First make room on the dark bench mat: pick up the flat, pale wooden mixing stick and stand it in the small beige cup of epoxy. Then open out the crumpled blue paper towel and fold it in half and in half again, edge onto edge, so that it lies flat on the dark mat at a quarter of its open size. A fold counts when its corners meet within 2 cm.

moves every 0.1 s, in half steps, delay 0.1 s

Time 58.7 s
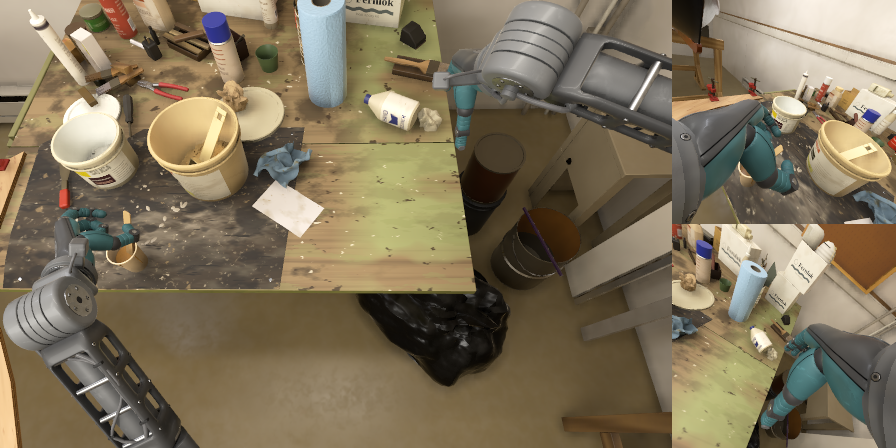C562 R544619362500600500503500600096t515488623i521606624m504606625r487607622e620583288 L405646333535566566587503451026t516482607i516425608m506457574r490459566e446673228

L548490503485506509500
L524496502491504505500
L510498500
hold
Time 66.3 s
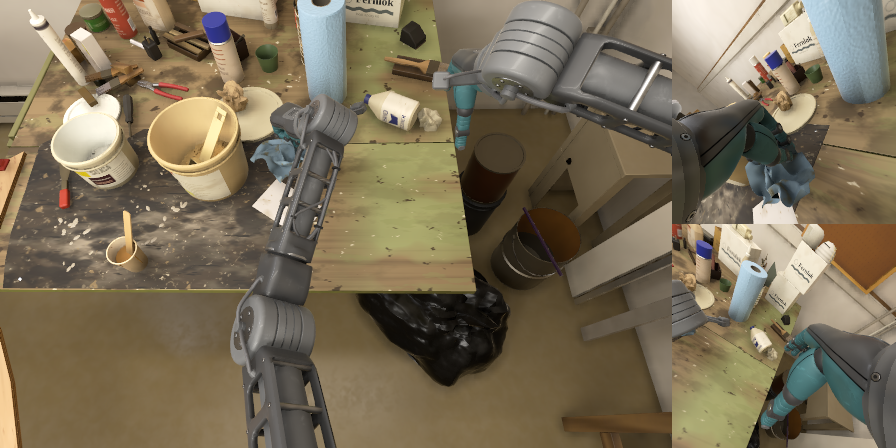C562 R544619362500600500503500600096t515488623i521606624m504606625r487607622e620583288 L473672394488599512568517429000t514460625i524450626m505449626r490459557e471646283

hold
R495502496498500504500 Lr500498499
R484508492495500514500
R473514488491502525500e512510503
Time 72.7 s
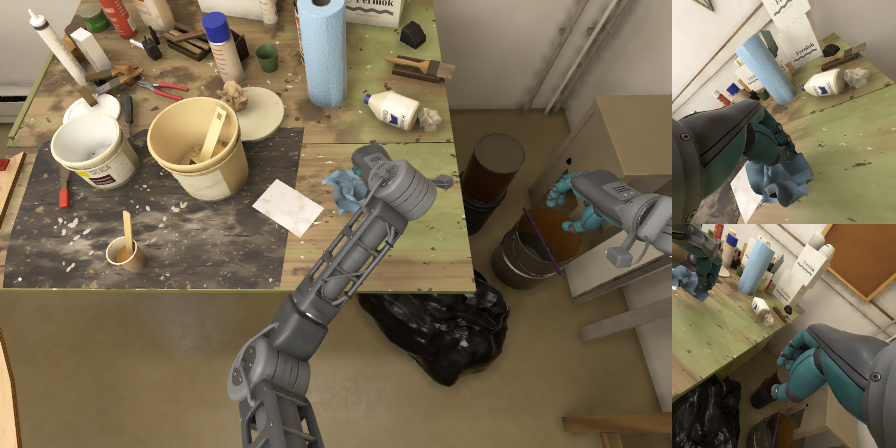C562 R594654334496598517477483596030t515523624i524569625m506569625r490540566e680631259 L516672364494598517531518407000t514460625i524450626m505449626r490457556e468662271

Rt500504499i500498499m500498499 L575512437500524500500
Rt500499500i500501500m500501500r500500501 L563518448499520498500e502516486
Rt500499500 L547524463499514498500
L530532477
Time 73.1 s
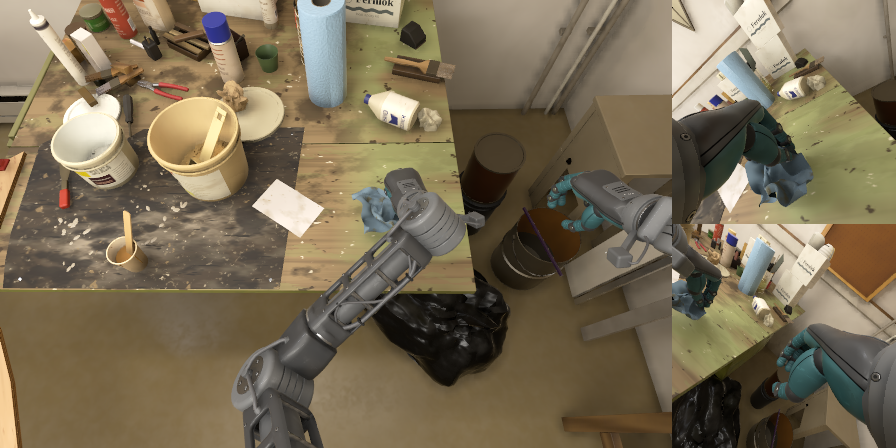C562 R594654334496598517477483596027t515526624i524568625m506568625r490540567e680631259 L530676351497598518515518403000t513460625i524450626m505449626r490457556e469666266

L521536484t503484494i498508497m500506496
Rr500500499 L514536489500502500500t502494497i500499499m501498498r500501503
L509530493t502509500i500487501m501487500r500502508
L506520495t501516500i500486500m500483500r500501507
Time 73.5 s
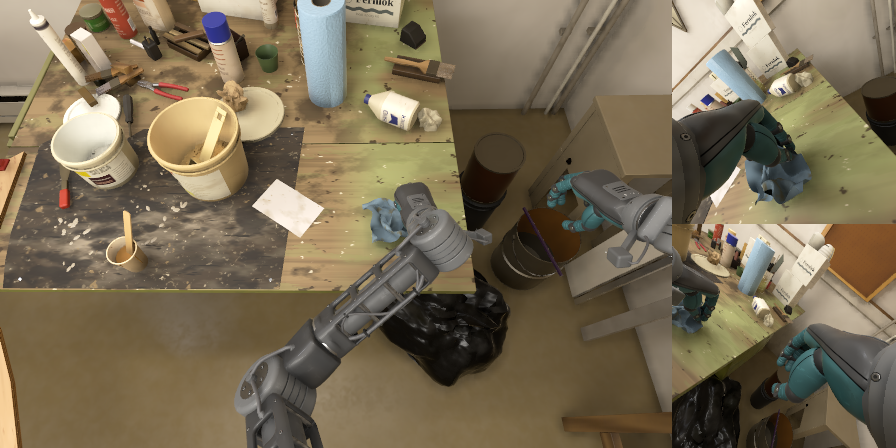C562 R594654334496598517477483596028t515525624i524568625m506568625r490540566e680631259 L534682348497598518514518403000t514459624i524449625m506446625r490458557e469669264

L504510499t501518500i500485499m500485500r500501506
L503504500t500510500i499490499m500493500r500501504
hold
hold
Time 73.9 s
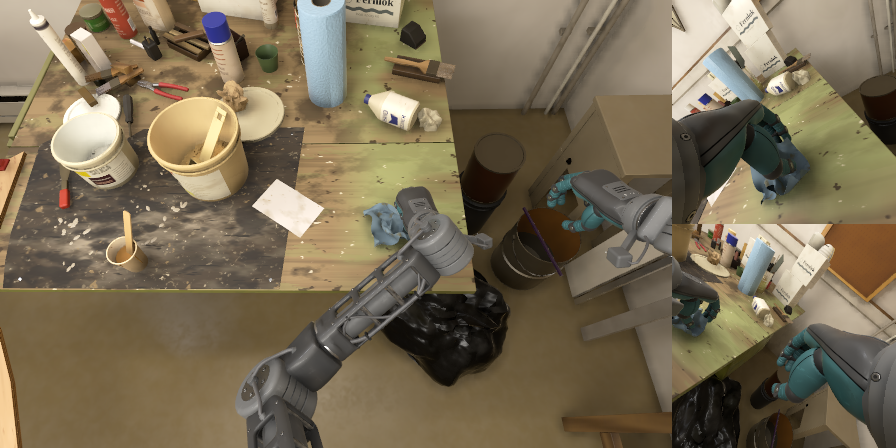C562 R594654334496598517477483596028t515525624i524568625m506568625r490540566e680631259 L534684348497598517514518403029t515476624i524432625m506430625r490460566e470669263

hold
hold
L500498500
L499492498
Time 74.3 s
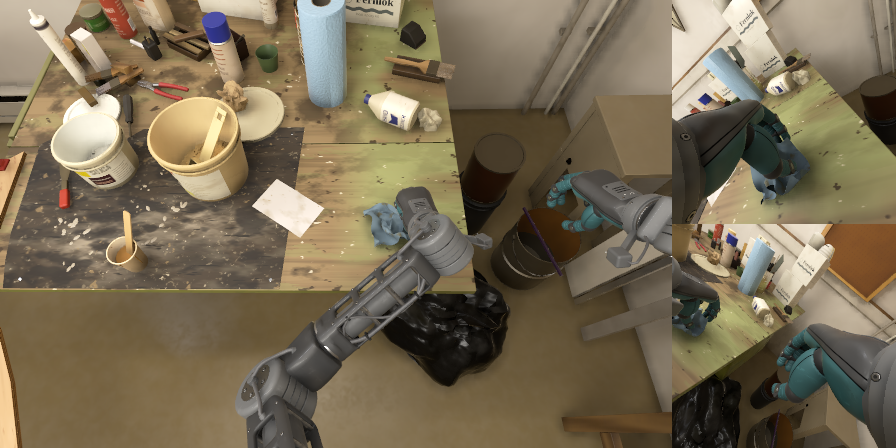C562 R594654334496598517477483596028t515525624i524568625m506568625r490540566e680631259 L534684348497598517514518403030t515476625i523430625m506430625r490460566e470670263

L500480497
L501464494
L501452492
L497446490500504500500
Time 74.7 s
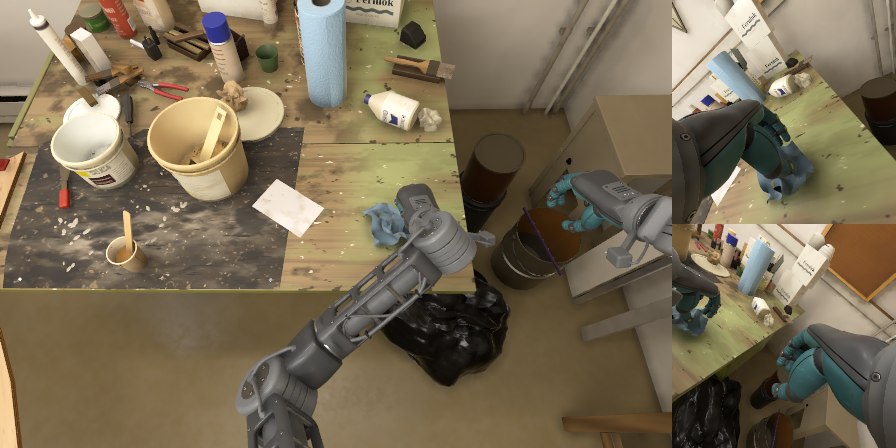C562 R594654334496598517477483596028t515525624i524568625m506568625r490540566e680631259 L534679347497598518514518403030t515476625i523430625m506430625r490460566e470669264

L487446487500510500500
L471446482500518500500
L459450476498528501500e440478488
L449456474498534501500
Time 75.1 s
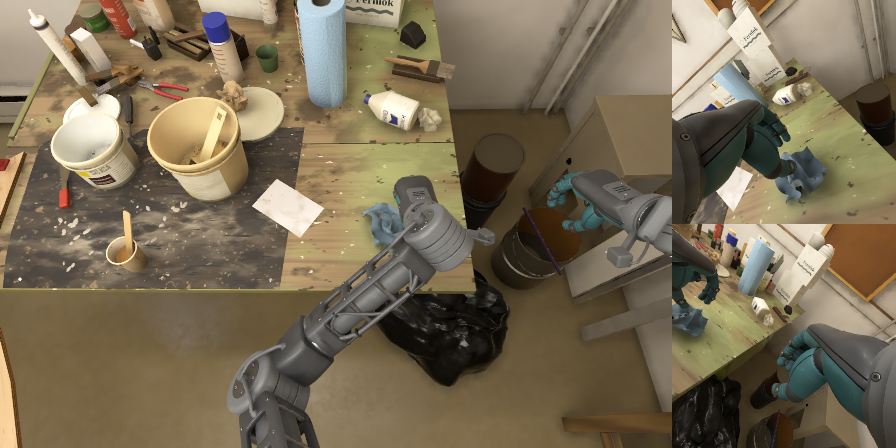C562 R594654334496598517477483596028t515525624i524568625m506568625r490540566e680631259 L531668344499598518505518402030t515476625i523430625m506430625r490460566e467667265

L445466475498536501500
L442482471497536502500
L441496470498538504500
L438506470498538507500
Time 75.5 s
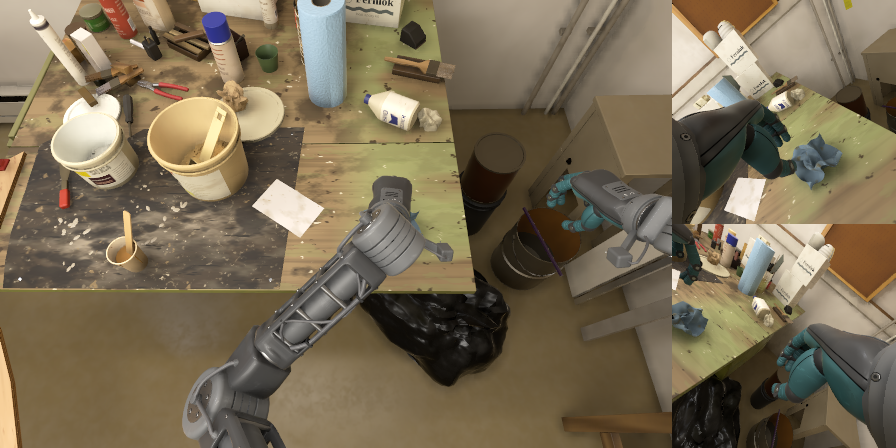C562 R594654334496598517477483596028t515525624i524568625m506568625r490540566e680631259 L520662339502599517480517403030t515476625i523430625m506430625r490460566e452662260

L438510470498536507500
L439512471496536505500
R497500502 L439514471496536505500
R485504507 L438512470496536505500
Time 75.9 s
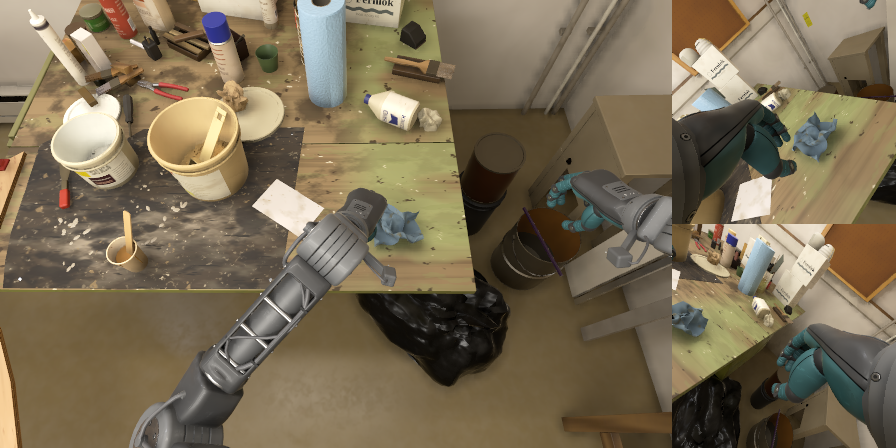C562 R594654334496598517477483596028t515525624i524568625m506568625r490540566e680631259 L508664333501599515455514412030t515476625i523430625m506430625r490460566e437657248

R466508511 L438512470498536507500
R442512520 L438510470498536507500
R433514524500498500500 L443510473496532505500
R439512522 L457508480498526504500
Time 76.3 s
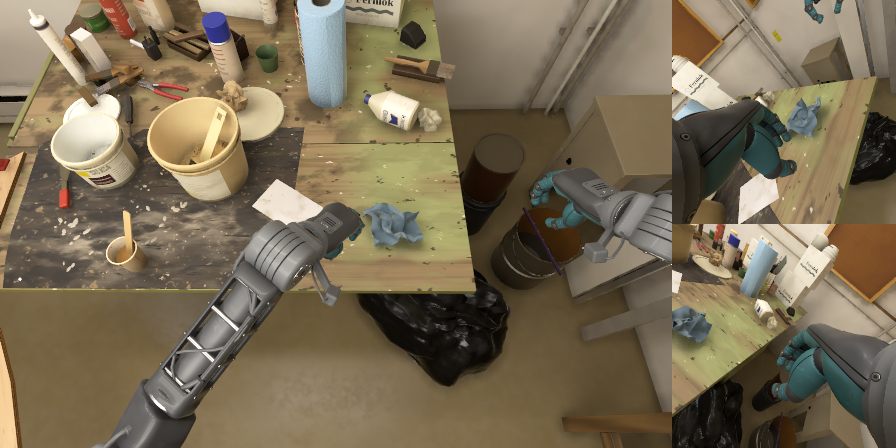C562 R586656337496599517477483596028t515525624i524568625m506568625r490540566e675633264 L496667326500599513434510425030t515476625i523430625m506430625r490460566e426647237

R461508515 L475506487498518501500
R482504506
L496500498
L500500500
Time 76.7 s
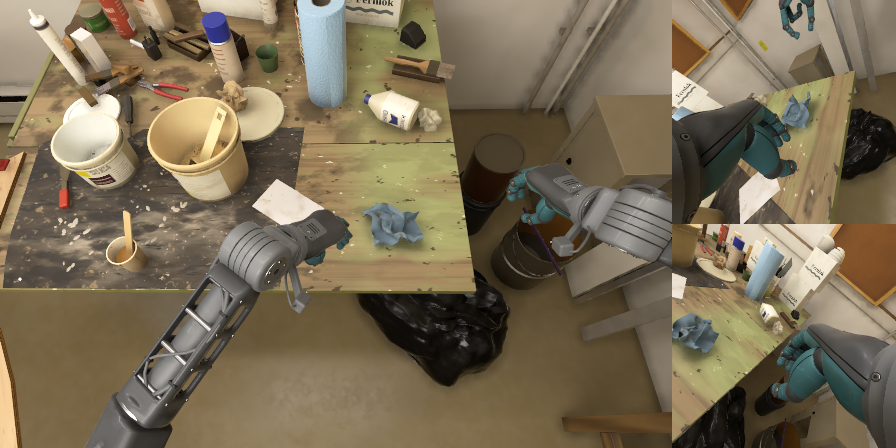C562 R579657340496598517476483596028t515525624i524568625m506568625r490540566e667636270 L491668324501599513427509433030t515476625i523430625m506430625r490460566e421642232

hold
hold
Lt509495500i501492501m500497501
Lt536478494i502471499m500484505r500501513
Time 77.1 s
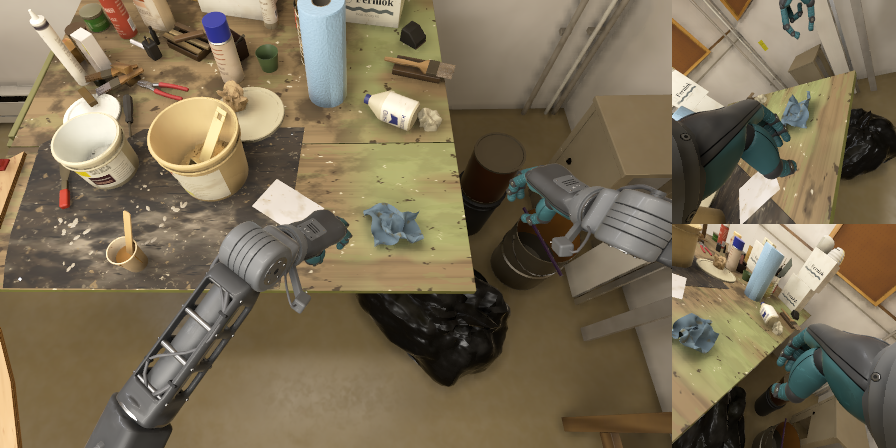C562 R579657340496598517476483596028t515525624i524568625m506568625r490540566e667636270 L491668324501599512427509433030t515476625i523430625m506430625r490460566e421642232

Lt550459480i503448488m500454501r497482543
Lt541444464i502443476m499434487r494434550
Lt506440456i501461478m498442478r493401520
Lt489458468i500482487r496419491
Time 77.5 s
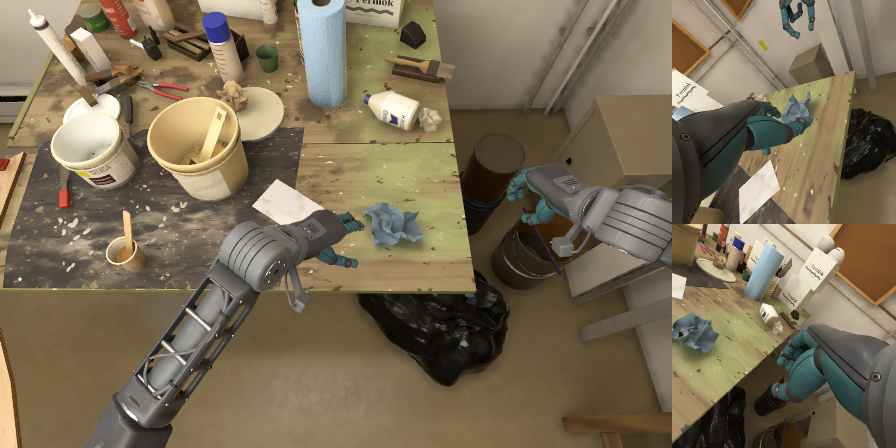C562 R579657340496598517476483596028t515525624i524568625m506568625r490540566e667636270 L491668324501599512427509432037t571418591i526367606m506364617r484399621e421642232

Lt490481485i500492492m499487489r499462481
Lt492494497i500494494m499492492r500490491
Lt496498499m500494493r499493493
R485504504498502501500 L498502501500502500500r499495495
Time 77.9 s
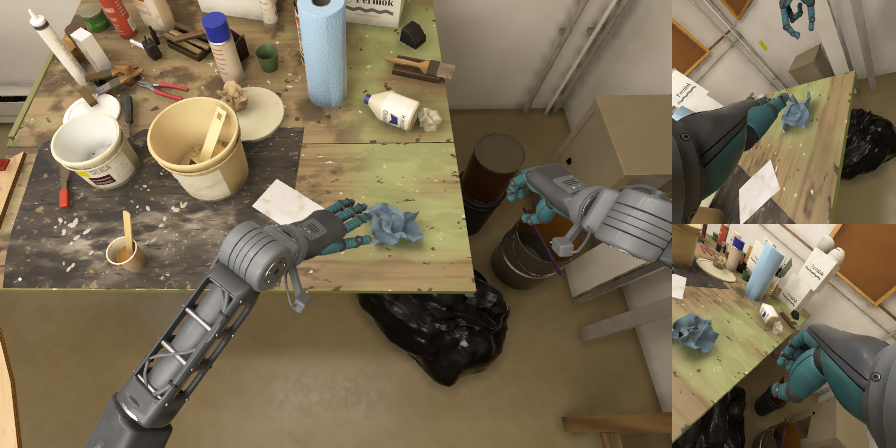C562 R579657340496598517476483596028t515525624i524568625m506568625r490540566e667636270 L491667324501599512427509432029t558398575i526358598m504349605r483360602e421642232

R465508510497502502500e472500522 L498504501500504500500
R435512515492502503500 L496508505500506500500t500499500r500499499
R415514521491504505500 L496510508501508502500
R402518521491506505500 L496514508500510500500
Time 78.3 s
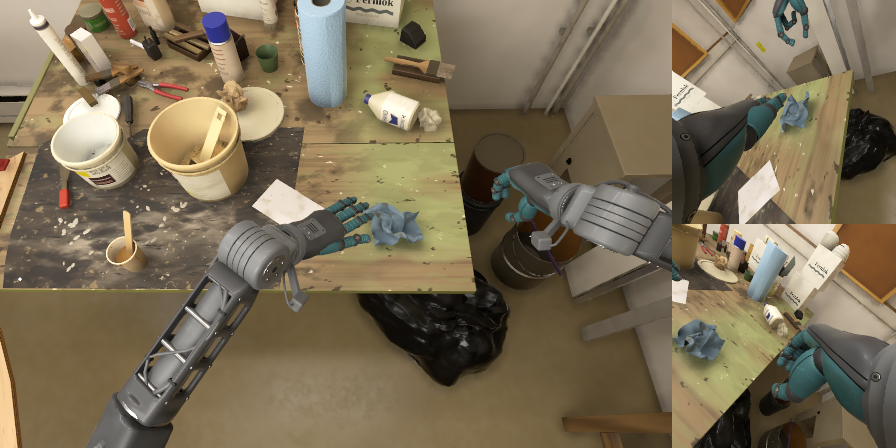C562 R571659342494599513478486597028t515525624i524568625m506568625r490540566e662636274 L491669325501599512425509435029t557397575i527357597m505347602r482355597e422642232

R400520522491506505500 L495514506500512500500t496498500
R400522522491504505500 L496514505500512500500t493497500
R403524522491504505500e408500531 L496512505500510500500t499499500
R408532521492504503500 L496514505500510500500t497499500
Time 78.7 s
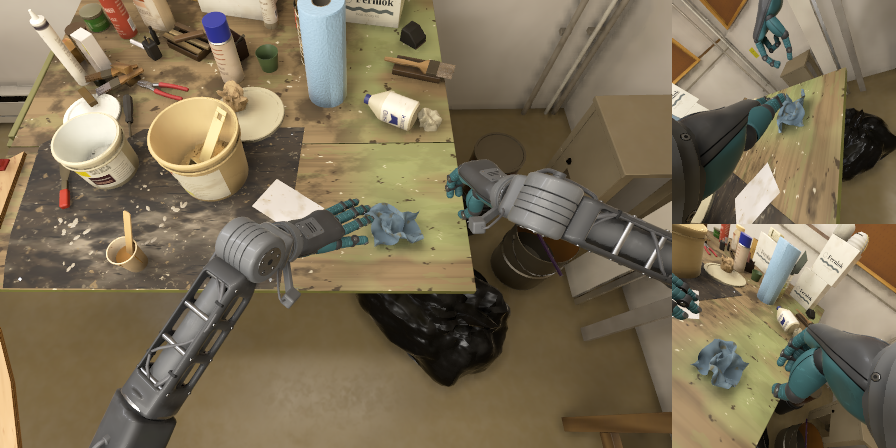C562 R551663346492599507482492598028t515525624i524568625m506568625r490540566e643639282 L490671326502599512420509441028t553395574i527357597m505347602r482355597e423643233

R415544521494502502500 L496514508500510500500t499500500
R432556517 L496514508500510500500t502501500
R451558513 L498512507500510500500t503501500
R475554507 L496512505500512500500
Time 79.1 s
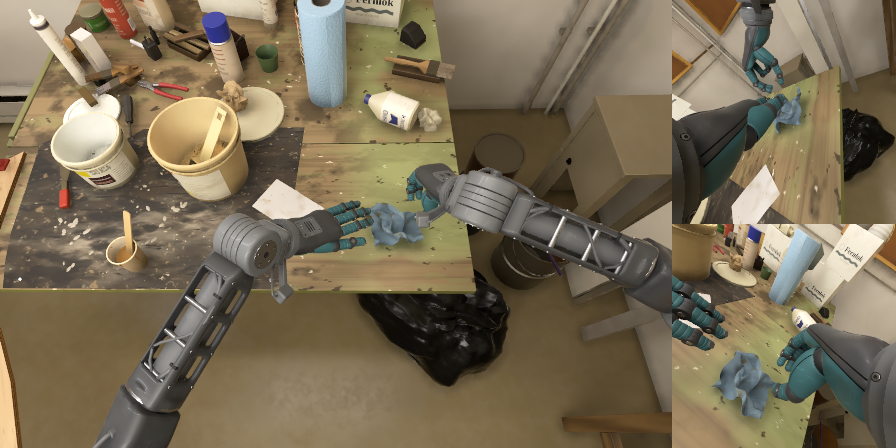C562 R535673350491600503483496599028t515525624i524568625m506568625r490540566e627640286 L489674328503599512416509447028t554396574i527357597m505347602r482355597e424645235

R491546502t500503500i500498500m500497500 L496514505500512500500
R500542500t500504500i500496500m500496500 L495514506500510500500
R502540499m500496500 L498514507500510500500t501500500
R500530500t500504500i500496500m500496500 L496512508500510500500
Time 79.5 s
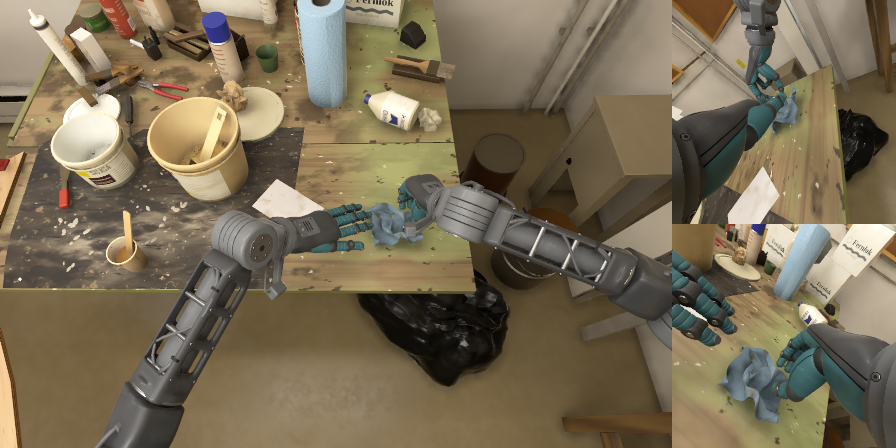C562 R533682351491600503483495598022t515528624i524565625m506565625r490540566e623644284 L489677329504599512412509453029t556396574i527357597m505347602r482355597e425647236

R500518500i500496500m500496500e503502498 L496512508500510500500
Rt500503500m500496500 L496514508500510500500t499500500
R501502502t500503500i500496500m500496500 L498514507500512500500
Rt500503500i500496500m500496500 L496514505500512500500
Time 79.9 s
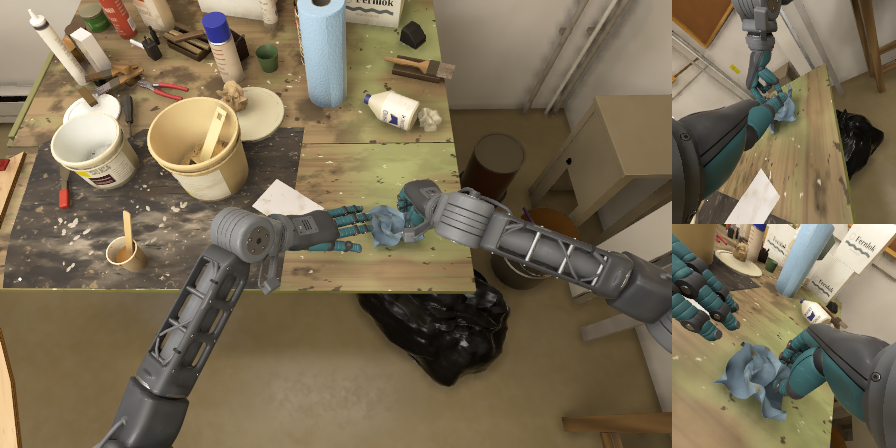C562 R533685351491599504483495598014t515532624i524561625m506560625r490540566e623645284 L488679330505599512409509460030t557397574i527357597m505347602r482355597e426648238

Rt500503500i500496500m500496500 L495512506500510500500
R500500500t500504500i500496500m500495500 L495514506500510500500t498499500
Ri500496500m500495500 L496514508500510500500t501500500
Rt500504500i500496500m500495500 L498512507500510500500t501500500
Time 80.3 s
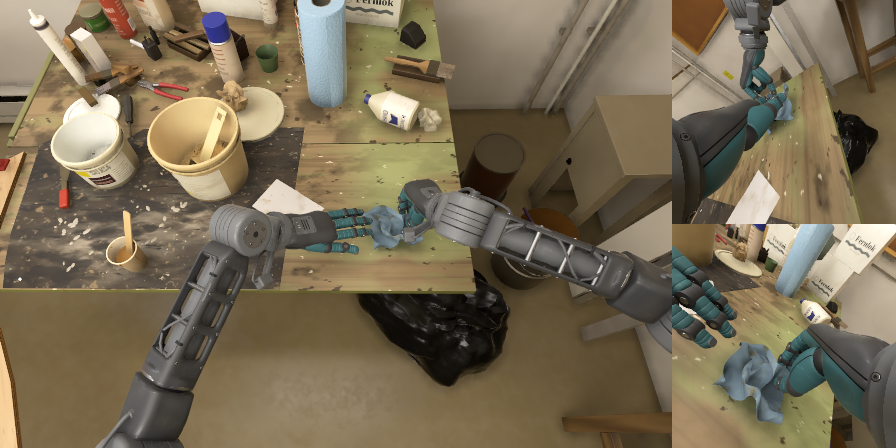C562 R533685351491599504483495598005t515536624i524556625m506555625r490540566e623645284 L487682332506599512406509467029t555396574i527357597m505347602r482355597e428650239

Rt499504500i500495500m500495500 L498512507500510500500t500500501
Ri500495500m500495500 L498512504500510500500t499500500
Rt500504500i500495500m500495500 L496510505500508500500
Rt500506500i499494499
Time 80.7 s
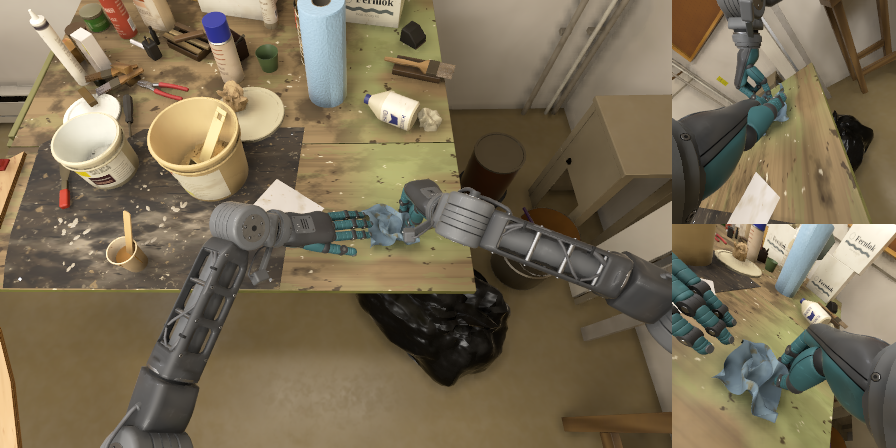C562 R533685351491599504483495598000t515537625i525552626m507551626r490540566e623645284 L487684333507599511404509474029t555396575i527357597m505347602r482355597e430651241

Rt500506498i499496499m499496498
Rt501518494i497491497m498490495r500500498
Rt502528488i495487494m498485491r500500497
Rt503533485i495485493m498483490r500500497
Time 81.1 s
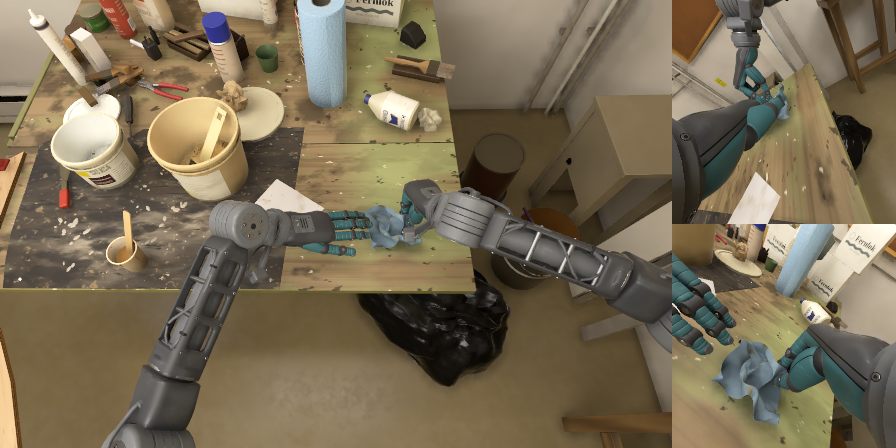C562 R533685351491599504483495598000t515538625i524549625m506549627r490540565e623645284 L486685333507599511404509475029t556396574i527357597m505347602r482355597e430651242

Rr500500497
Rr500500497
Ri498484493r500500497
Rr500500497
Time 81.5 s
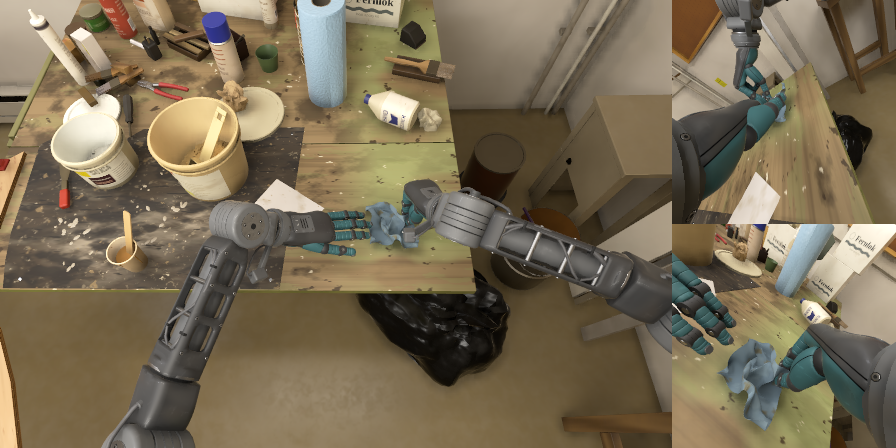C562 R533685351490599504483495598000t515538625i521549625m506548626r490540560e623645284 L486685333507599511404509475029t556396574i527357597m505347602r482355597e430651242

Rr500501497 L503504500
Ri495486493 L510510500
Ri494487494r500501498 L518520501
Rr500501499 L527526502
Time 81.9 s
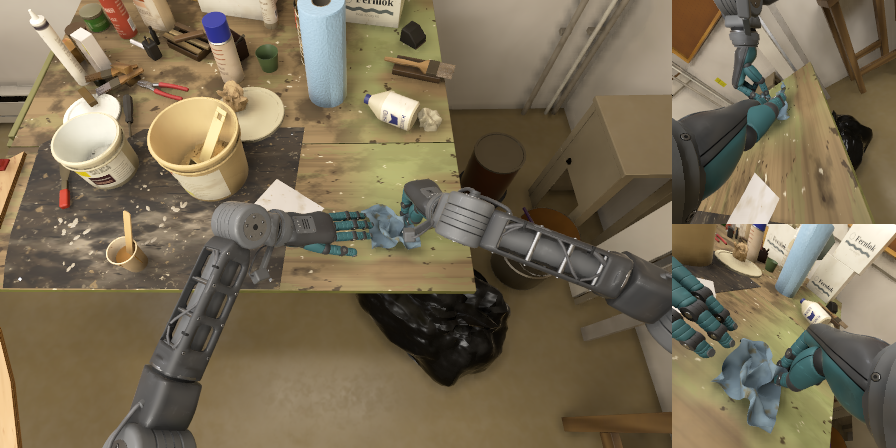C562 R533685351491599504483495598000t516539625i524549625m506545625r490541557e623645284 L488686333507599511404509475029t556396574i527357597m505347602r482355597e430652242

Rr500501499 L531530504
Rr500501499 L529530505
Rm499491494 L524532504
L516532501
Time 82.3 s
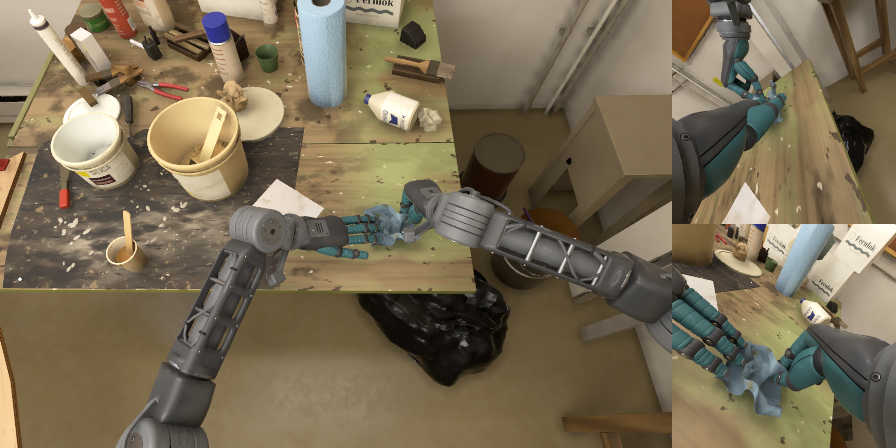C562 R533685351490599504483495598000t517540625i526548625m506542623r490543556e623645284 L493692334507599511404509475029t556396574i527357597m505347602r482355597e433655243

L508532501
Rm499491494 L506530501
L502532499m500501501
L498534497m500502503
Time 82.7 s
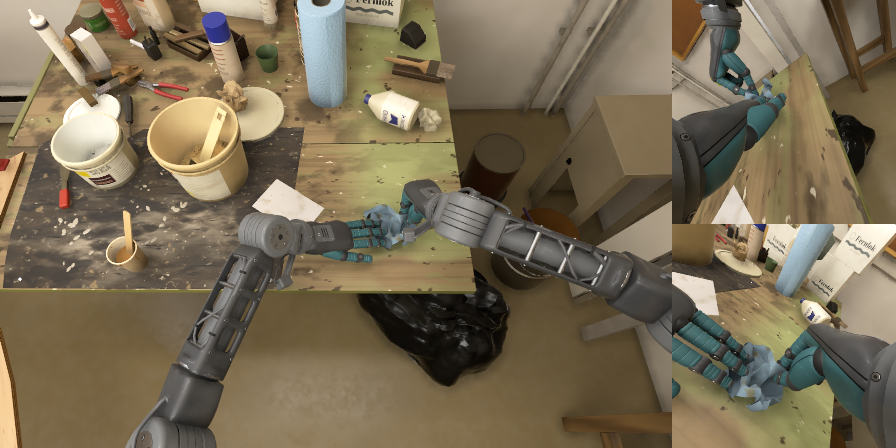C562 R533685351491599504483495598000t517540625i526549625m505542623r490543556e623645284 L495698334507599511404510475030t556396574i527357597m504346600r482355597e435657243

L491536495
L487538493
L484540492496500505500m501506507
L485538494m501507509r501504505
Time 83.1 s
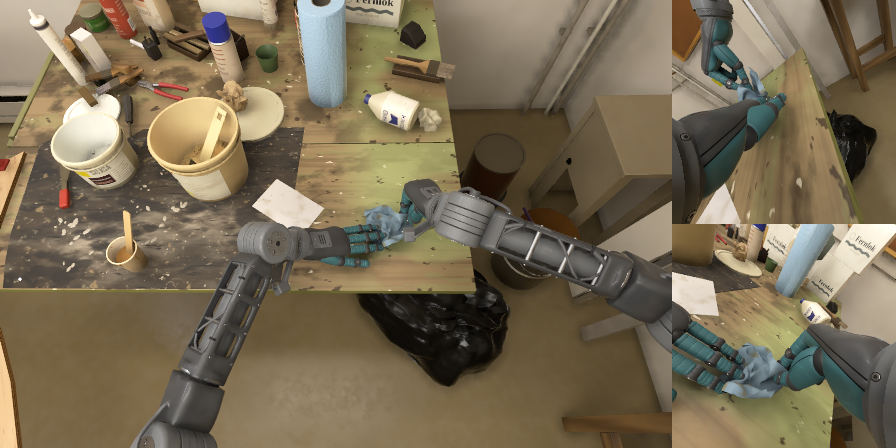C562 R533685351491599504483495598000t517540625i526548625m506542623r490543556e623645284 L494703334509599513404512475033t556396574i528355594m503342596r481352593e436659241

L487534493i498503504m502509511r501506508
L489528493m502511513r502508510
Rt501530486 L491524492i497504506m502513515r502510512
Lm502512514r502510511
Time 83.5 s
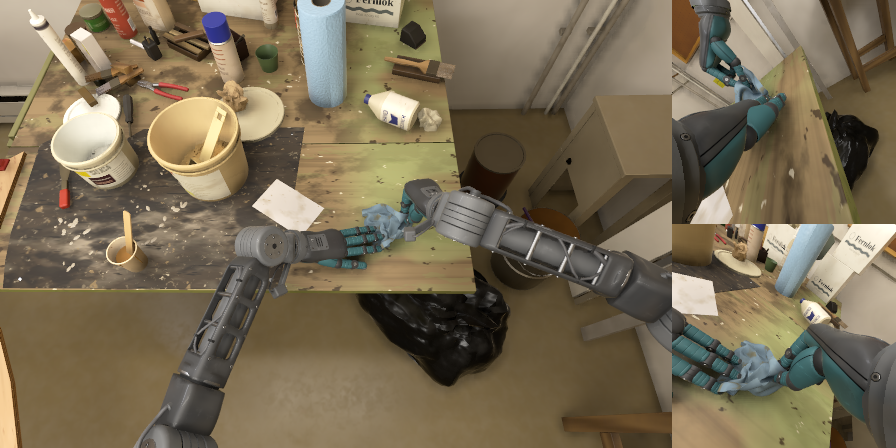C562 R533685351490599504483495598000t517541625i526548625m506543623r490543556e623645284 L493705334511598513404514475035t556396574i528352591m503341594r481352594e436660240

Li497506507m502515517r502509510
Li497506508r502509510
Li496506508m503515517r503509510
Li496507508m503514516r503509510
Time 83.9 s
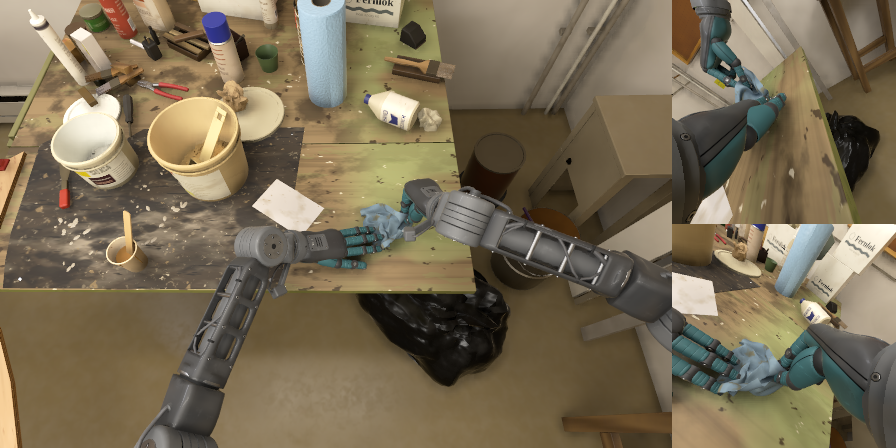C562 R533685351491599504483495598000t517541625i526548625m506543623r490543556e623645284 L493705334512598514404515475034t556396574i528353592m503342596r481354596e436660240

Li496507508m503515516
R500502497498500501500 Li496507508m503516517r503509509
R503502500495500504500 Li496509509m503517518
R509504505492500506500 Li496509510m503518518
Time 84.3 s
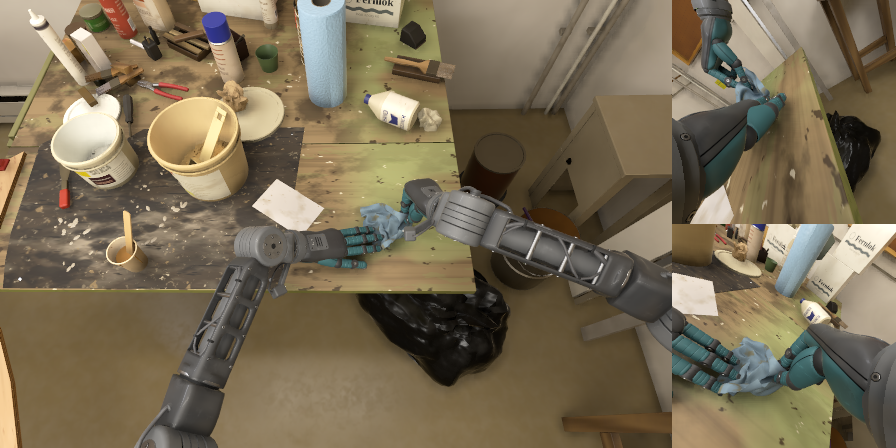C562 R533685351490599503483495598000t517541625i526548625m506543623r490543556e623645284 L493705334512598514404515475033t556396574i528354594m504343597r482355597e436660240

R516506511489500509500 Li496510510m503518518
R521506514483498511500 Lm503520519
R522506516481498512500 Li496510510
R522506516481498512500 Lm503520519
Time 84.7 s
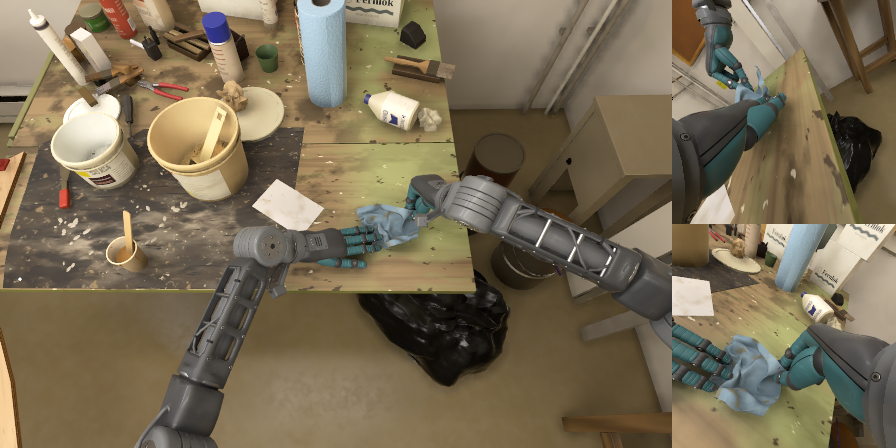C562 R536686354484599494483503598000t518541625i526549625m506543623r490543556e625645283 L493704334513598514404516475031t556396574i527356596m504344599r483357599e436660240

R522508516481498512500 Li496510510m503520519r502506506
R524506517481498512500 Lm503521519
R524506517483498511500
R525506516483498511500 Lr501505505
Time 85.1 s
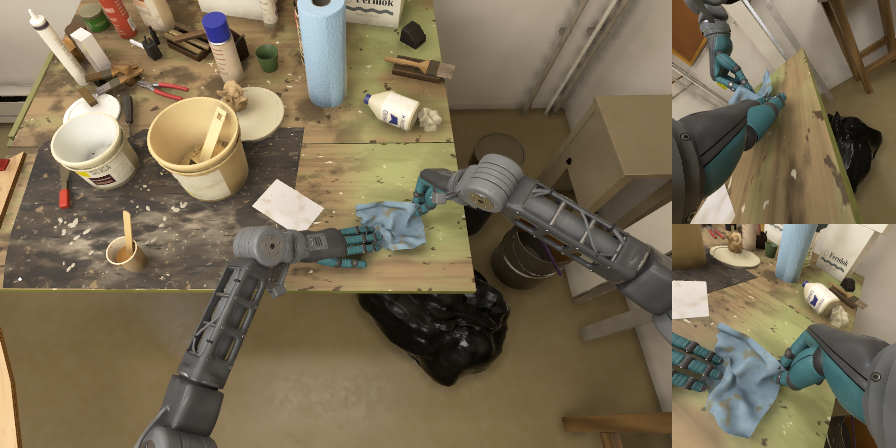C562 R540687357475595480480515597000t518541625i526549625m506543623r490543556e627645283 L493704335513598514404516475030t556396574i526357597m504345600r483357599e436660240

R526508518483498511500 Lm503521519
R528508519481498512500 Li497510510m503522519r501504504
R528506519481498512500
R526504518484498512500 Lm503523519r502503503
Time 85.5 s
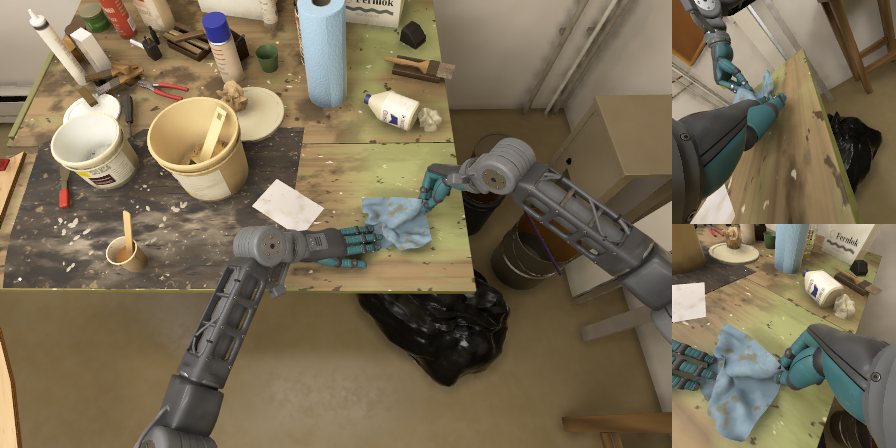C562 R544689359469590469477524594000t518541625i526549625m506543623r490543556e626645283 L493704334513598514404516475030t556396574i526357597m504345600r482357599e436660240

R526504518489500509500 Li497509509m503523520
R524502514492500506500 Lr502503503
Li498509509m503524520r502503503
Lr502503504
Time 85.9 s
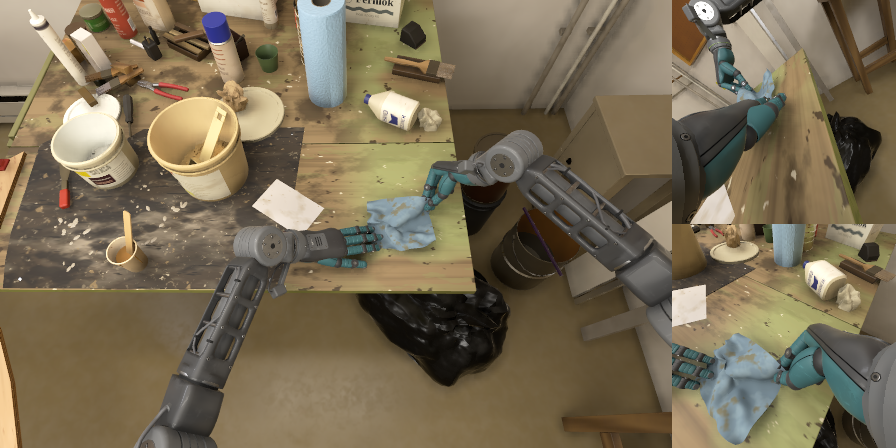C562 R546689361464585461474531591000t518541625i526549625m506543623r490543556e624645284 L493704334513598514404516475030t556396574i526357597m504345600r482356598e436660240

Lm503525521r502503504
hold
Li499509509m504526522
Lr502503503
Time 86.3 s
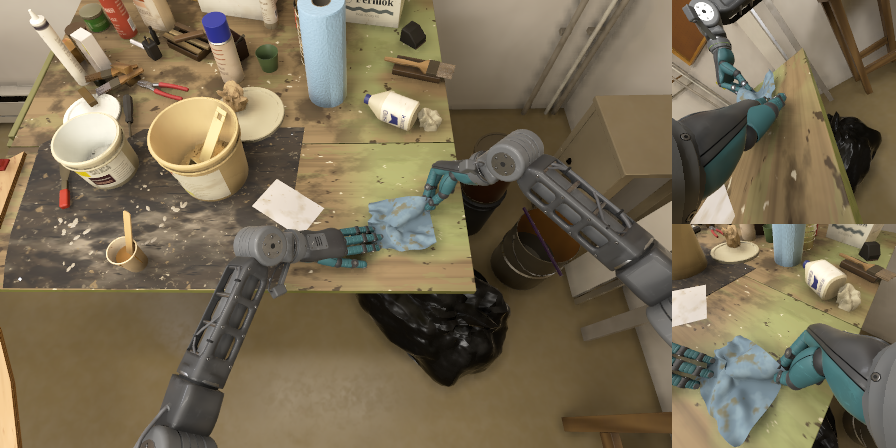C562 R546689361464585461474531592000t518541625i526549625m506543623r490543556e624645284 L493704334513598514404516475030t556396574i526357597m504345600r482356598e436660240

L493522491m504527522
R511498507 L497514492
R509498505 L504502495i499508509m504527522
R505496504 L508490497r502501501
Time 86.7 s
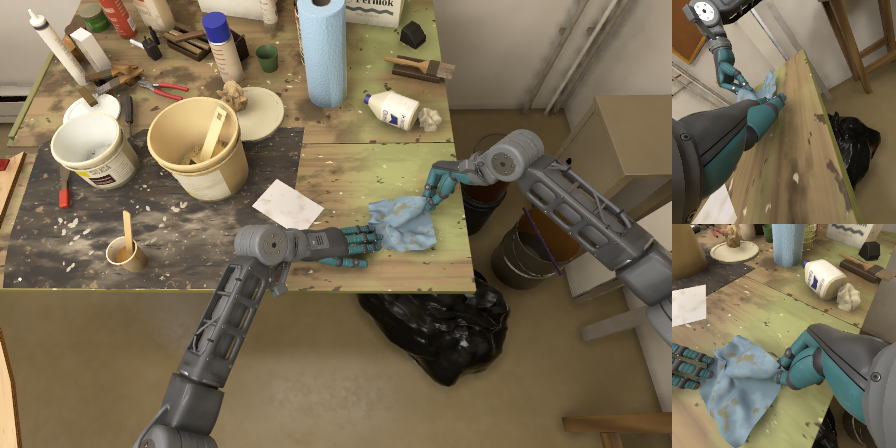C562 R546690361464585461474531592000t518541625i526549625m506543623r490543556e624645284 L494703334512598513404515475028t556396574i526359599m504347602r483357600e436660241

R504496502 L509480498
R503498500 L504470499i499504504m504522516r499498498
L495458504i500499498m503520514r498497497
L490448510498504507500i501495494m502512508
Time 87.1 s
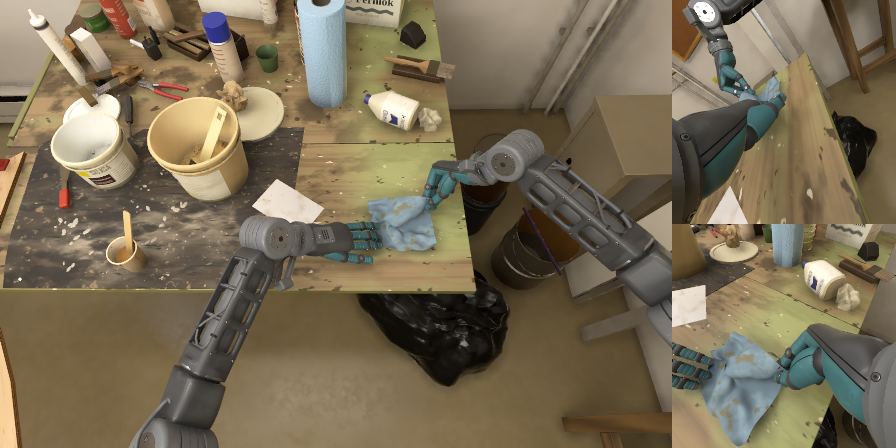C562 R546689360464585462474530592000t518542625i526549625m505541622r490543556e624645284 L495697334508599511404511474017t556396574i525365607m506362616r484357599e436658243

L487444533497508510500i501494493m501505503
L490444559497512510500i501493493m498485489
L499462580497512510500m497481486
L509488587497512510500m497483487
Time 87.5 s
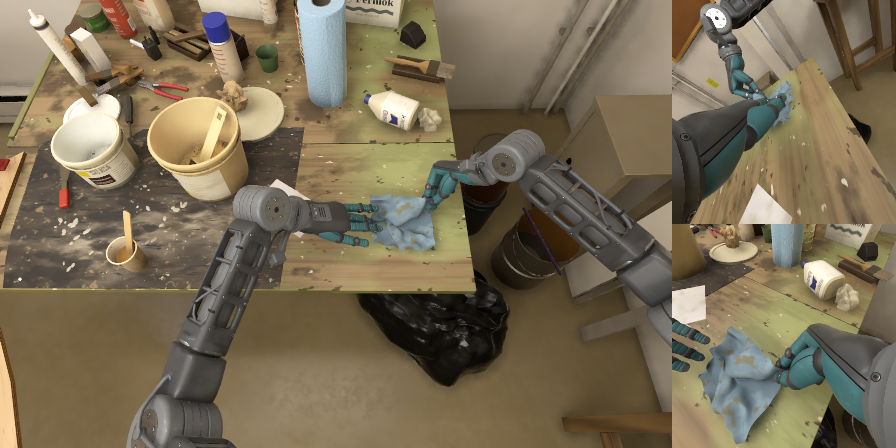C562 R546689361464585462475530592000t518542625i526549625m505541622r490543556e624645284 L493686345503600510402505481023t556396574i526357598m506358613r482355598e440654256

L514516570499510508500m499490491
L512534544499506506500m499493493
L505544519
L501546504
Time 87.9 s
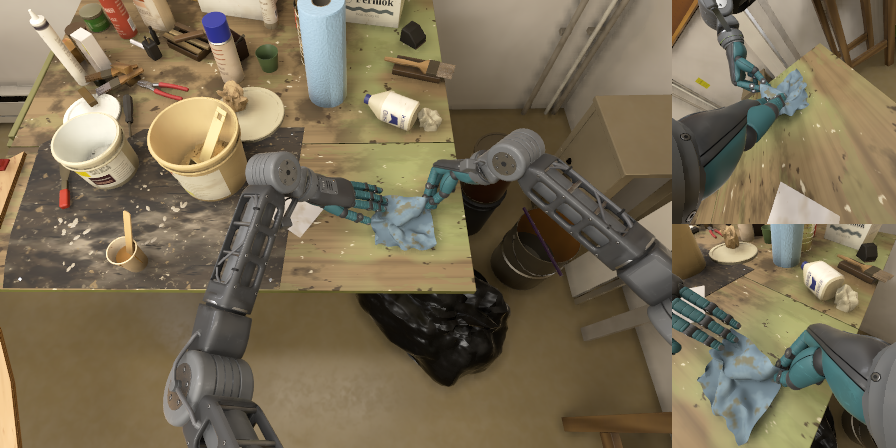C562 R546689361464585462475530592000t518542625i526549625m505541622r490543556e624645284 L495690355499600508401501486029t556396574i526357597m504347603r482355598e448653265

L497546500
L492544499
L486542498
L482540496
